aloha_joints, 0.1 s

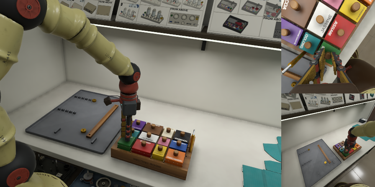R joints -1 -10 35 106 0 49 34, 465 3 967, 0 -1 -100, -55 -84 0, 18. Torso joints 150. Base. Camera -55 -549 1545, 65 61 -45, 71 -70 6
[-0.009, -0.180, 0.617, 1.853, -0.006, 0.848, 0.592, 0.14, 0.150, 0.000, 0.000, 0.000]

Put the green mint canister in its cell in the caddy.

[-0.007, -0.175, 0.625, 1.855, -0.005, 0.832, 0.590, 0.00, 0.150, 0.000, 0.000, 0.000]
